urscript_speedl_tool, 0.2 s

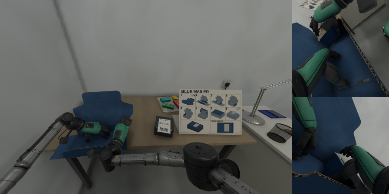R -119 469 416, 22 69 69, -5 -70 71, 96, tips 28 -12 123, 21 99 125, 4 99 125, -12 99 121, -28 99 105. L -287 525 391, -2 99 13, -96 1 -27, 96, tips 15 11 123, 20 -101 126, 4 -105 124, -12 -105 122, -28 -103 103. Base. Camera 1289, 1 50 87, 100 -1 0

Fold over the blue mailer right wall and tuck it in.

speedl(in_tool([-0.047, 0.040, -0.009, 0.18, 0.09, -0.17]), a=5) # right
rq_move(43) # right
set_thumb([0.007, 0.011, 0.000]) # right
set_index([0.000, 0.000, 0.000]) # right
set_middle([0.000, 0.000, 0.000]) # right
set_ring([0.000, 0.000, 0.000]) # right
set_little([0.000, 0.000, 0.000]) # right
speedl(in_tool([0.000, 0.000, 0.000, 0.00, 0.00, 0.00]), a=5) # left
rq_move(2) # left
set_thumb([0.000, 0.000, 0.000]) # left
set_index([0.000, 0.000, 0.000]) # left
set_middle([0.000, 0.000, 0.000]) # left
set_ring([0.000, 0.000, 0.000]) # left
set_little([0.000, 0.000, 0.000]) # left
set_base([0.000, 0.000, 0.00])
